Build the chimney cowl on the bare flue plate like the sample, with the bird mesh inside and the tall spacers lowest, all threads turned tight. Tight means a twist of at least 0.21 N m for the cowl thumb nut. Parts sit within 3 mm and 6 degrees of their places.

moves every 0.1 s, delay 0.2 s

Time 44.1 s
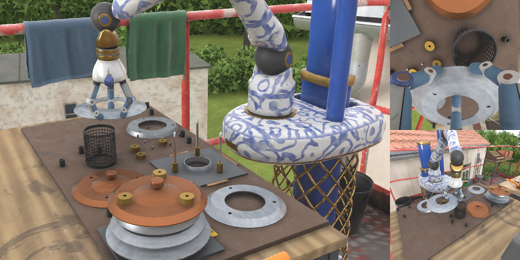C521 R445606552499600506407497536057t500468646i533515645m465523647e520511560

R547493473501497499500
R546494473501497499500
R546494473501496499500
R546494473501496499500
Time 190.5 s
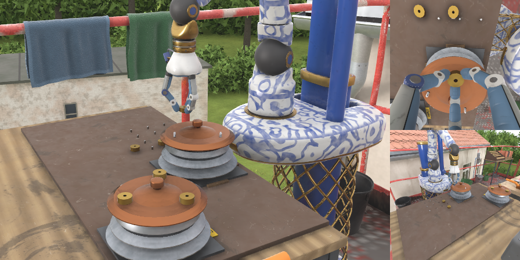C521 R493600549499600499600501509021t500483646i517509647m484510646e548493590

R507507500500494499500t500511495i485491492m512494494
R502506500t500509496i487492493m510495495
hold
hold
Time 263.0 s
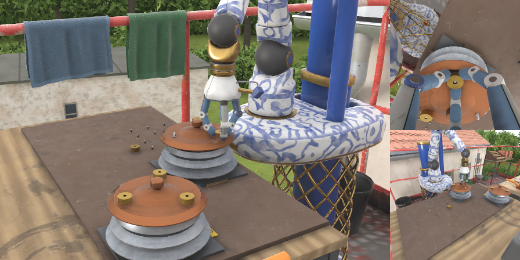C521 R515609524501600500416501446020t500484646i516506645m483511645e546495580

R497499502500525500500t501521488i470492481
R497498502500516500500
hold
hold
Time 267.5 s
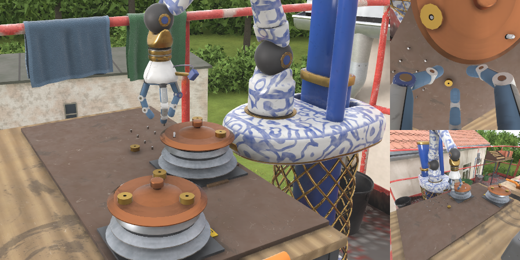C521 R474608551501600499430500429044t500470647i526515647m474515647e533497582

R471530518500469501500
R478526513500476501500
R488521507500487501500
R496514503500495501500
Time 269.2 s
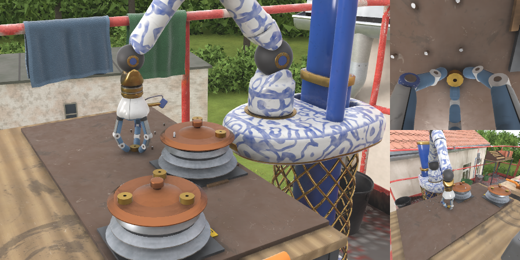C521 R456635562501600500489500401031t500476647i521512647m480511647e508511580

Rt500500499i498499500m501500500
R500499500t500505498i494497497m507496496
R500494500t500509496i488493494m513492493
R500488500t500513494i483490490m517490490
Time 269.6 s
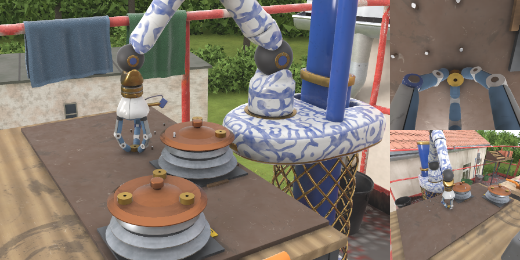C521 R456635562501600500489500401025t500480647i518510647m483510647e508510580

R500487500i484491491
R500489500
R500494500i485492492
hold
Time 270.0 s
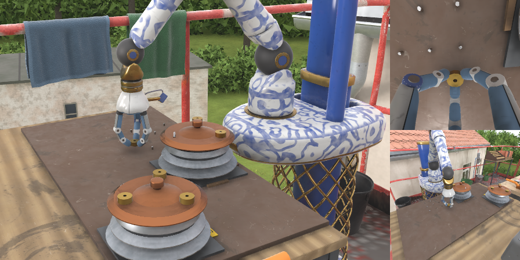C521 R456630562500600500489500401021t500481646i517509646m484509646e510509581

hold
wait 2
R503494497500494500500
R507488492500486500500
R514479484500474500500
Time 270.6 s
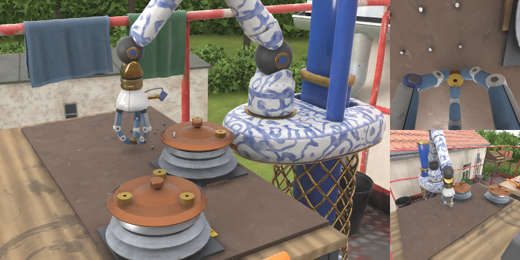C521 R456629562501600500489500401021t500481646i517509646m484509646e511508581

R519472476500462500500
R523467471500456500500
R524465470501453500500
R524466470501452500500i484493493m516490491
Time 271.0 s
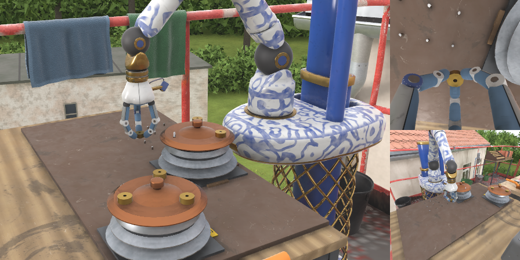C521 R461620555500600500528500404021t500481646i517509646m484509646e517504583

R523470470500452499500
R523478471500453499500
R523486472500454499500
R522490472500456499500
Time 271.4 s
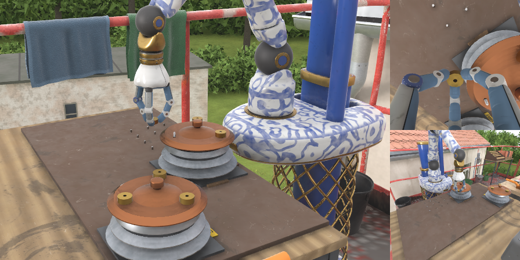C521 R472605542500600500585501448021t500482646i517510646m484509646e527499584

R520492473500458499500
R516495478500466499500
R512498485500476499500
R507503492500486500500
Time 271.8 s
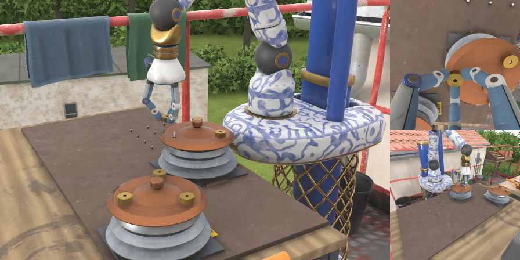C521 R481600529500600501599500513021t500482646i516510646m484509646e529498583

R503507497499494500500
R501505499
R500502500
hold
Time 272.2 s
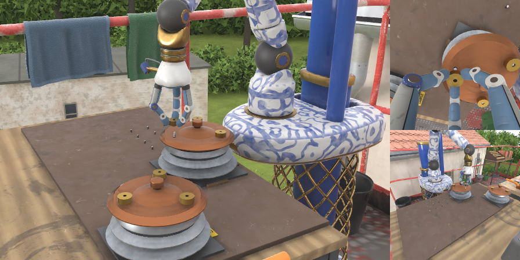C521 R485601524500600500593500538021t500482646i516510646m484509646e528499582

hold
R501502500
R501504500
R500505500
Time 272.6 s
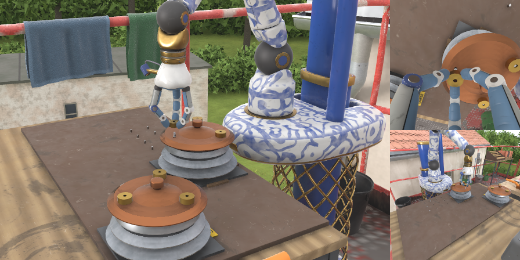C521 R485602524500600500593500538021t500482646i516510646m484509646e528499582

R500505500
R500504501
R500504501
R500505500
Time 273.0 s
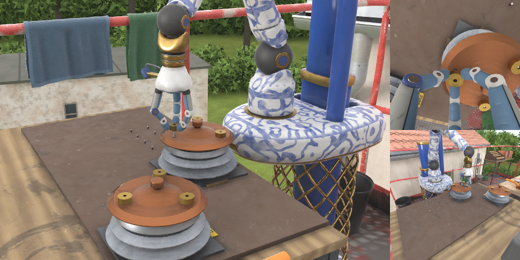C521 R485604524500600500593500538021t500482646i516510646m484509646e527500581

R500504500
hold
hold
R500500500
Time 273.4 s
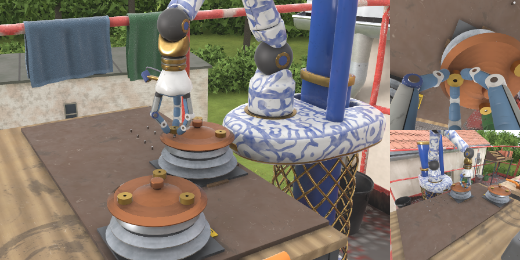C521 R485606524500600500593500538021t500482646i516510646m484509646e526500581

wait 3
R500502500501489500500
R500504500501479500500t500511495i484492491m517490490e498501498
R500503500500481500500
R500501500
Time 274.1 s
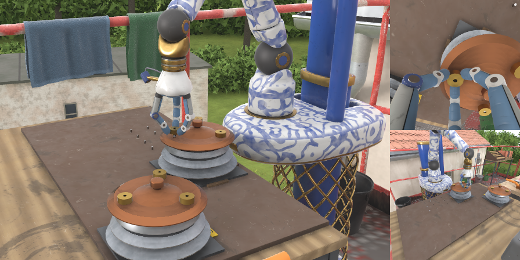C521 R485607524500600501590500544021t500482646i516510646m484509646e526500581

R500501500500518500500
R500501500500544500500
R500500500499556500500
R500500500499558500500
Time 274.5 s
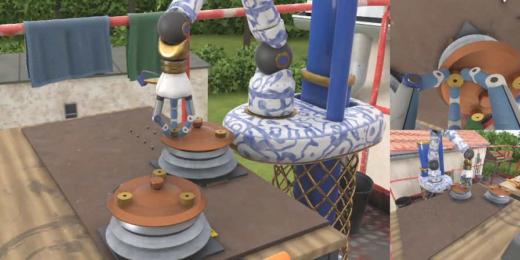C521 R486608524500600501588500548021t500481646i516509646m484509646e526500580

R500500500500557500500
R500500500500557500500
R500500500500557500500
R500500500500557500500
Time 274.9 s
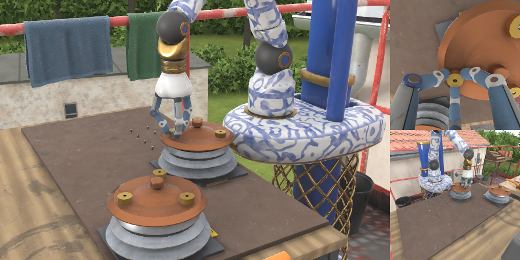C521 R486608525501600500593499464021t500481646i517509646m484509646e528500578

R500500499500557500500
R500500499500557500500
R500500500500557500500
R500500500500557500500
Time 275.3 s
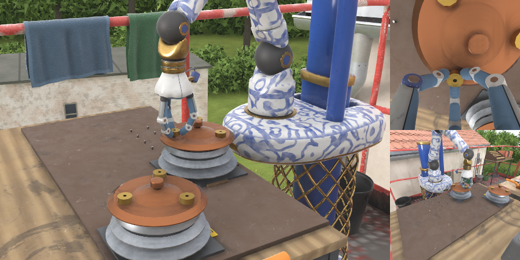C521 R486608525501600500542499409021t500481646i517509646m484509646e531500576

R500500499500557500500
R500500499500558500500
R500500500500557500500
R500500500500557500500
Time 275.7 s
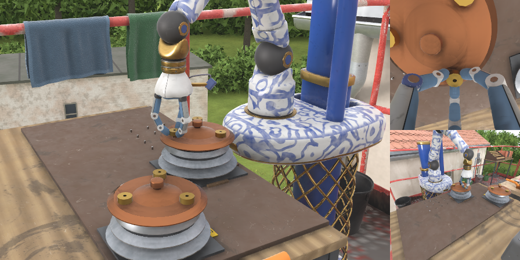C521 R485608525500600500447500415021t500481646i516509646m484508646e533499574

R501500499500557500500i485494492e508500493
R501500499500557500500
R500500499500557500500
R500500499500557500500
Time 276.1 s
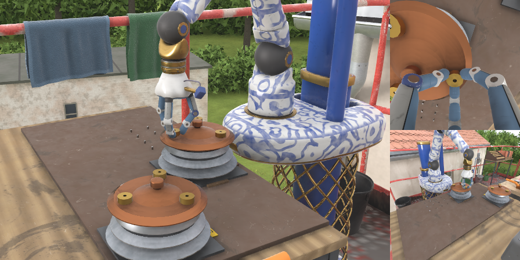C521 R485608525500600500401500487021t500481646i516509646m484508646e535499572

R501500499500557500500
R501501499500557501500
R500501499500557501500
R500500500500557500500
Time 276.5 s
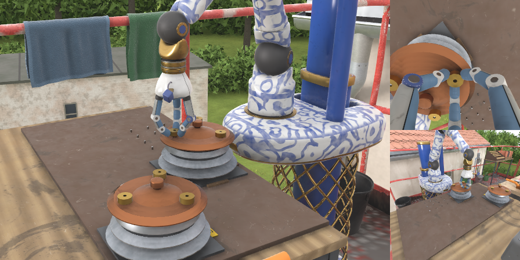C521 R485608525500600500426500568021t500482646i516510646m484509646e538500569

R500501500500557500500
R501501499500553500500
R501500499500533500500
R500500500500511500500
